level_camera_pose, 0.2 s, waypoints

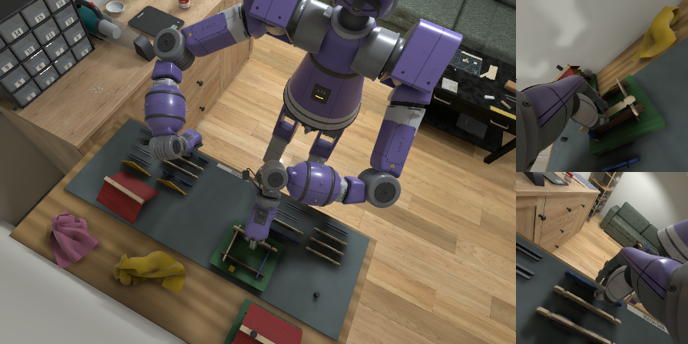R -142 926 561, 3 100 6, 45 -7 89, 14, tips 15 32 124, 23 61 126, 7 61 125, -10 40 66. L 83 882 242, 9 99 -14, 36 10 93, 0, tips 15 -38 124, 24 -51 125, 6 -54 125, -10 -43 56. Base. Camera 970, 9 88 46, 99 -11 0
R464732390503600506545493589014t500500500i500500500m500500500r500500500 L521721311509599486536510593000t500500500i500500500m500500500r500500500 B500500500

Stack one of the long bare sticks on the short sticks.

L521721311512598484536511593000t502487496i497508497m500506497
